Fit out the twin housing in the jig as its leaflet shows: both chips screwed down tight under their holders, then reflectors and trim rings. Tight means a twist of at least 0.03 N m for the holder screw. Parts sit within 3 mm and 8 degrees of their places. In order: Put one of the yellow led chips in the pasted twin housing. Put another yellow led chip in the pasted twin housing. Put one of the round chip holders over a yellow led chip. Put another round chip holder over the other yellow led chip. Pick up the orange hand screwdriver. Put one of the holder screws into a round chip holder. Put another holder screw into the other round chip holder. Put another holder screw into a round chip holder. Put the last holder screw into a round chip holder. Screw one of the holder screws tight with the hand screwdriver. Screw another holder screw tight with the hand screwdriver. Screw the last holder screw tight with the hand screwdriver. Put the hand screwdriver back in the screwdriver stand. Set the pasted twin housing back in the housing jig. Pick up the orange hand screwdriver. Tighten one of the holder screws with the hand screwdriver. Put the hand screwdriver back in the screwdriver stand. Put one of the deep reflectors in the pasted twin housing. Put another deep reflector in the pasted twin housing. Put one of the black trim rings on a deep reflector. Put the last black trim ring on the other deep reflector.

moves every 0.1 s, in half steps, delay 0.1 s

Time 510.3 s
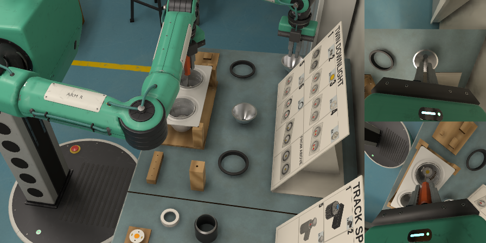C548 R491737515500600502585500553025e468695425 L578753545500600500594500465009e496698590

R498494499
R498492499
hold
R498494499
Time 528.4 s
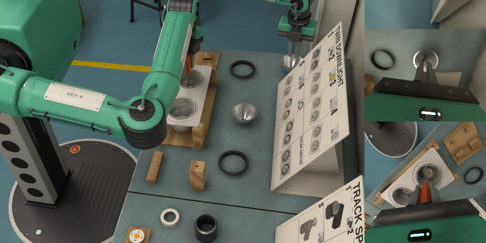C548 R491737515499600501566500575025e469695426 L577753545500600500594500465009e496698590

R496506499501518498500
R497506497503520499500
R499506497502520501500
R499502497
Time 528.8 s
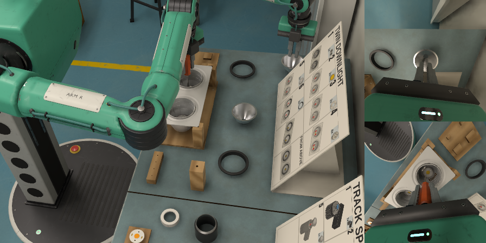C548 R491737515500600502576499565025e468695425 L577753545500600500594500465009e496698590

R497496501498502499500
R497496501498494499500
R498496499500492500500
R497496497500492500500
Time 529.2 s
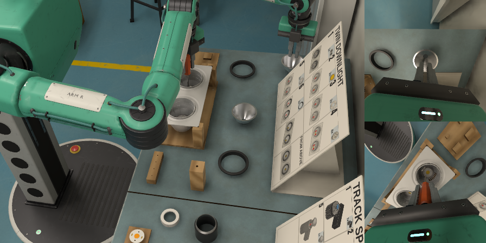C548 R491737515499600501576500565025e469695426 L578753545500600500594500465009e496698590

R496494499
R498494499
R498494499
R498494499
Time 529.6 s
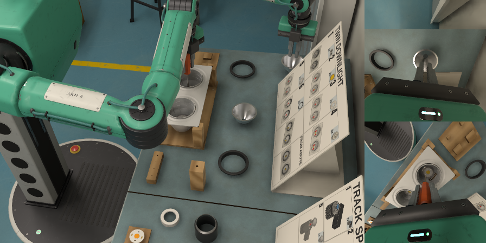C548 R491736515499600501574500567025e469695426 L577753545500600500594500465009e496698590

hold
hold
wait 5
R498498499500480500500
R498498499500446500500
